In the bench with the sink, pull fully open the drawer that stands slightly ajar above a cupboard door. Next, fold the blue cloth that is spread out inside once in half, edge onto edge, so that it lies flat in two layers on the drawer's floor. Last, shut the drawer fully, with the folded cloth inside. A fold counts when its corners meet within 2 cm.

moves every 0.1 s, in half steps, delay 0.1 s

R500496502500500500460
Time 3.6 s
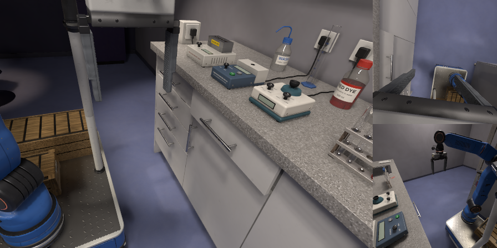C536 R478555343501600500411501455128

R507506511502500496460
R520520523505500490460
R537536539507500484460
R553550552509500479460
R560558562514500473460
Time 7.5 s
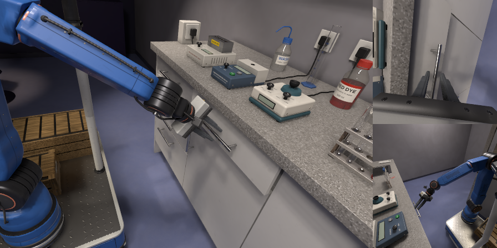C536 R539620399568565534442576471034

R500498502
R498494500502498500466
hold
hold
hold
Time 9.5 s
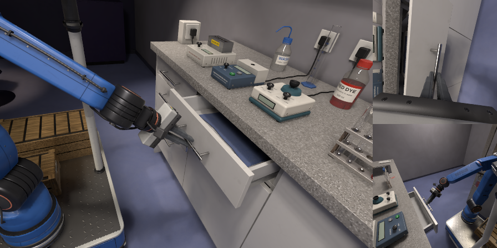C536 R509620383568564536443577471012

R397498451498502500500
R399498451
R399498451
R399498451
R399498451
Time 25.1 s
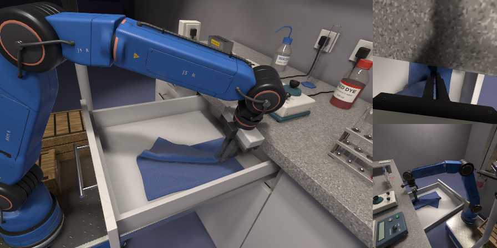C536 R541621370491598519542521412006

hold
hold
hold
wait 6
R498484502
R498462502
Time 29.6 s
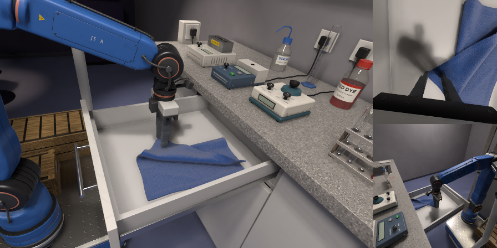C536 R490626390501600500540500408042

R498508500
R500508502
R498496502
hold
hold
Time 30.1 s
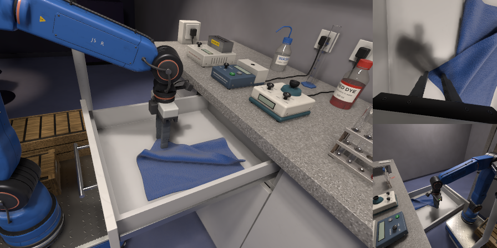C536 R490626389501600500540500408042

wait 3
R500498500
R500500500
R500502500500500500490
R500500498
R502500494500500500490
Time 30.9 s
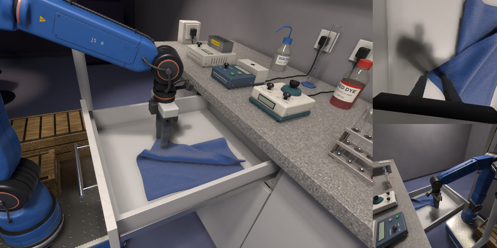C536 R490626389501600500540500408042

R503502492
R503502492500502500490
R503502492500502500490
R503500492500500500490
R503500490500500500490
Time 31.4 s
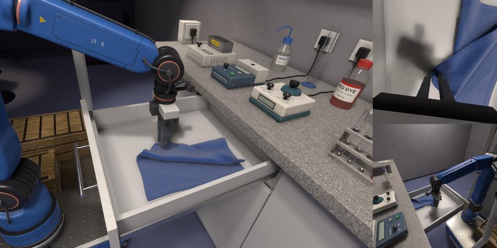C536 R491626387501600501539500408012

R503502490498500500494
R503502492498500500494
R502502494
hold
R500500496
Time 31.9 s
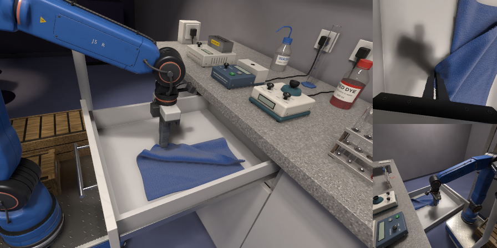C536 R492626385501600500539500408006

R498502498500500500490
hold
R498500500
hold
hold
R498480494500504500500
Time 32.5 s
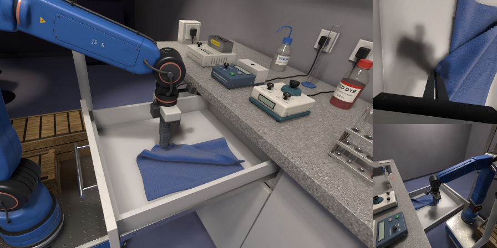C536 R492626385501600500539500408004

R499460482502508500500
R498442466504516500500
R499436454506524500500
R498440444506530500500
R498450438506534502500
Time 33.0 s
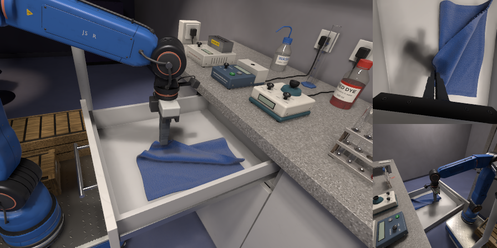C536 R492614376501600505524504403004

R499466434506536502500
R499480434506536500500
R497496434506536500500
R497506434506536500500
R498518438508534501500
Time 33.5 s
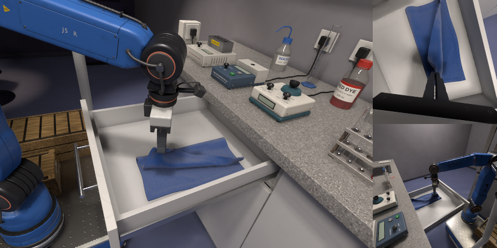C536 R492611359502599511493511401004

R498526442506532500500
R498536448504528500500
R499540452504526500500
R499536462504520500500
R498528474502514500500
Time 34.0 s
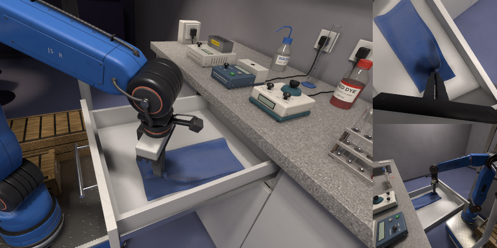C536 R492620346505599516470517406004

R497514486500508500500
hold
hold
hold
R498496496
R499498492
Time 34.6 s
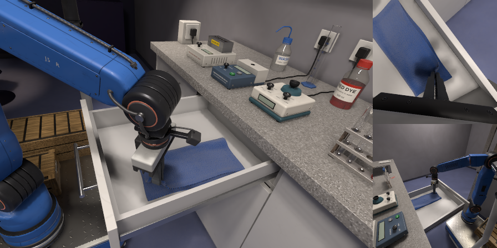C536 R491622343505599516467517407004

R498498494
hold
hold
R500496500500500500530
hold
hold
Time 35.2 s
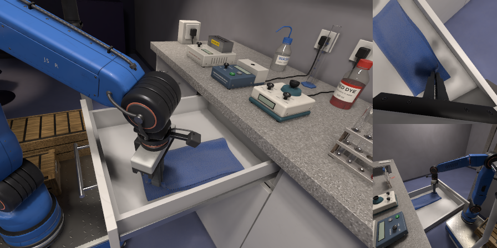C536 R491622342505599516467517407004

hold
hold
hold
R496484502500504498500
R494460504504508496500
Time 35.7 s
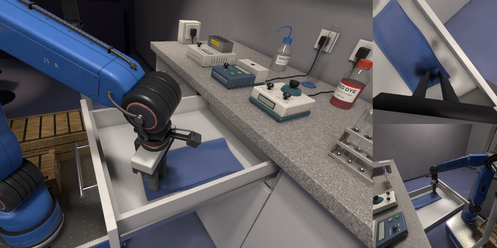C536 R491621342506598516466517407034

R490428505507516492500
R488402505511522491500
R477390508513526489500
R461398509515530487500
R439420512515532485500
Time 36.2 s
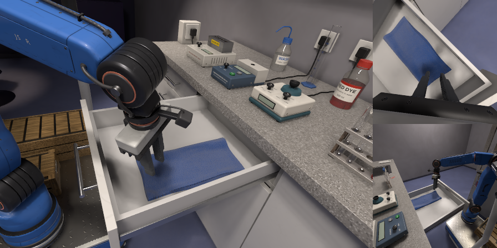C536 R488602343516596522453527416034

R417448512517534485500
R405474514517534485500
R395486513517534485500
R391490515517534485500
R391490515515534485500
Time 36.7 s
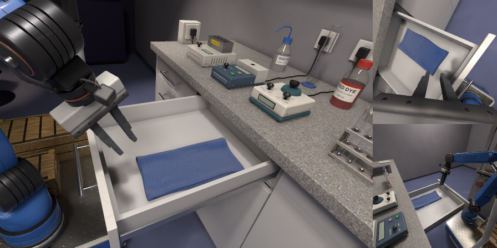C536 R462592346538588529435548441034

R395498511515534485500
R401508507515534487500
R418524502515526487500
R438540500513514485500
R454552495511504483500
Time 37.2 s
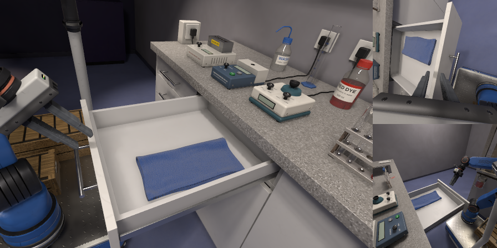C536 R441595347556578528431563464034

R461562491509500483500
R467576490509500481500
R482578495509500483500
R506568504
R521552513502498498500
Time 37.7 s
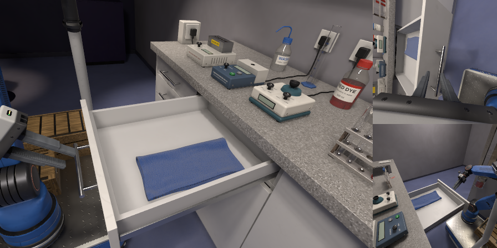C536 R434613345568565534442576471034

R529538516
R523524514
hold
R504500502
hold
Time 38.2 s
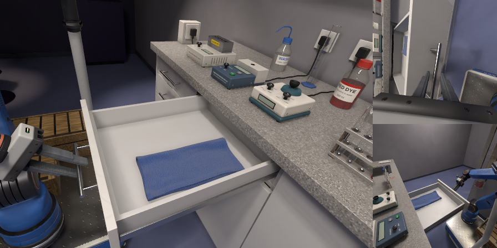C536 R438620348568564535443577471034

hold
R500496502500500500466
hold
hold
hold
hold
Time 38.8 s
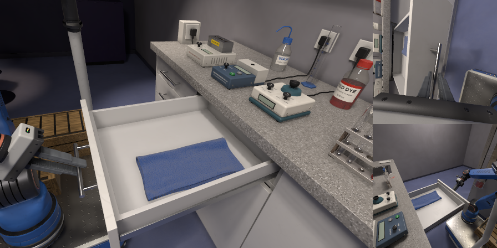C536 R439620348568564535443577471012

hold
R504498504
R521498511
R545498523
R574498537498502500500
R591498544
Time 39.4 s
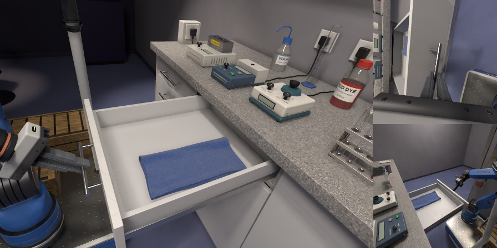C536 R444620350568565534442576471012

R603498551
R606498555
R606496557
R604496555
R604496555
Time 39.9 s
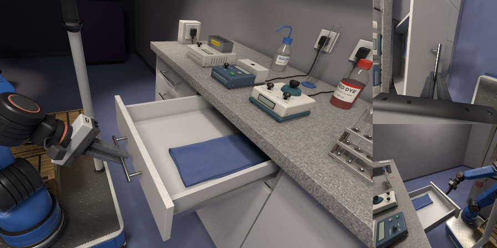C536 R470620363569565533442576471012

R604496555
R604496555
R605496553
R607496553
R607496553
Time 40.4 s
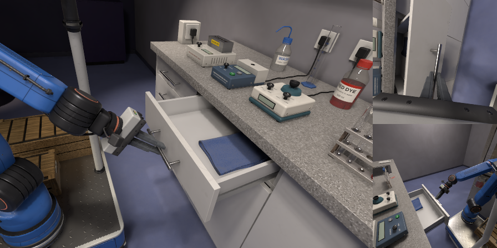C536 R496620377569565533442576471012

R607496553500500500500
R607496553
R609496554
R607498553
R603498551
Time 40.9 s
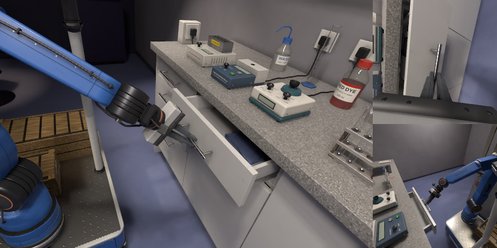C536 R523620390569565533442576471012

R595498547
R576498537
R554498526
R527498512
hold
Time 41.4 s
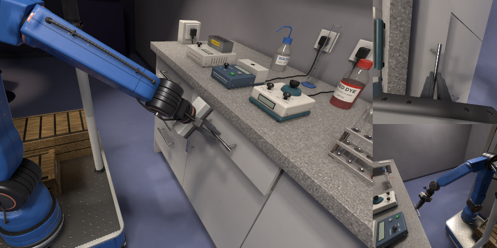C536 R541620400569565533442576471012

hold
hold
R504498500
R508498503
R512498505
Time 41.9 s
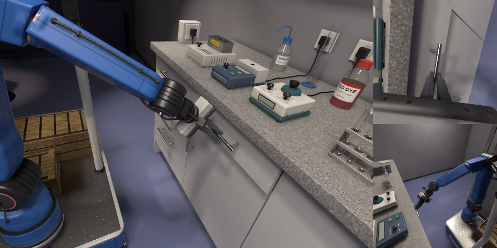C536 R542620400569565534442576471012

R514498505
R512498505
R512498505
R510498503
R512498505
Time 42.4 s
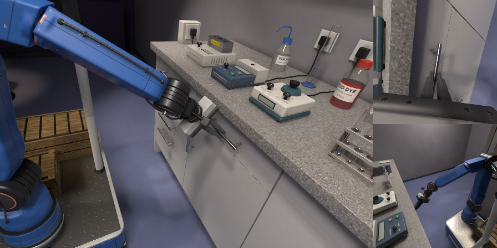C536 R545620402569565534442576471012

R512498505
R500496500
hold
hold
R500498500
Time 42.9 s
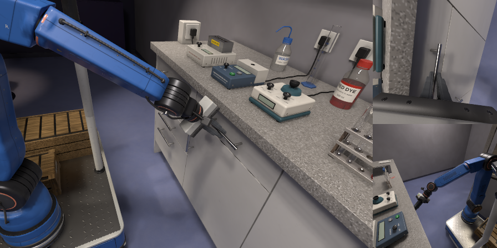C536 R545620402568565534442576471012

hold
hold
R500498498500500500522
hold
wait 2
R500498500498500500500
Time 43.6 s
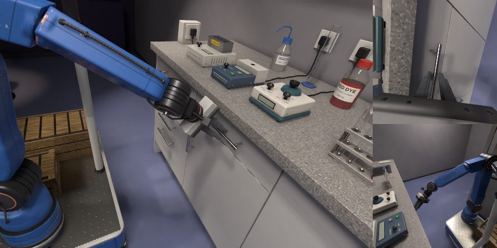C536 R545620401568565534442576471034

hold
R496494500
R482480493
R463464485500500500540
R442442476500500500540
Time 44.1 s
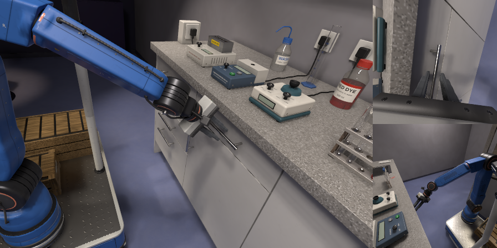C536 R542617400568565533442576471034

R430432467500500500540
R424426463500500500540
R428432467500500500532
R444446474
R461462483
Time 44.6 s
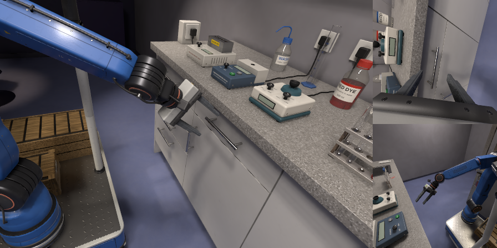C536 R525601392569564534443577471080

R480480493
hold
hold
hold
hold
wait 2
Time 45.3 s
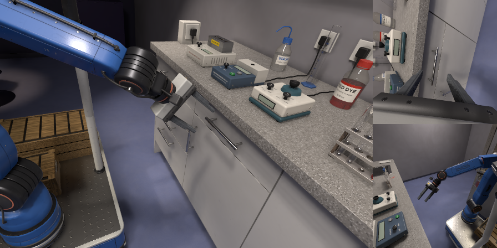C536 R523599391569565533443576471080

R500496500
hold
hold
R500498502
hold
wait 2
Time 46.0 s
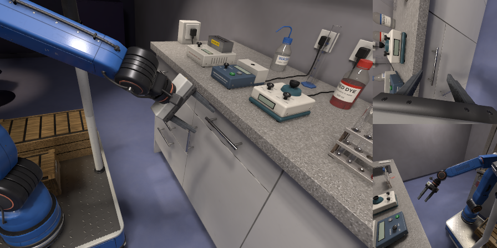C536 R523599390569565534443576471080

hold
hold
hold
hold
hold
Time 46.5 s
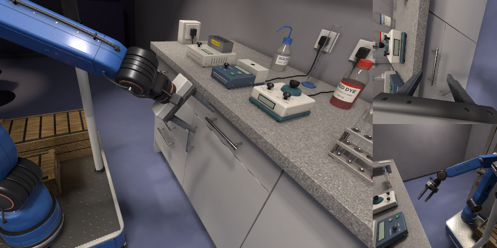C536 R523599390569565534443576471080

done
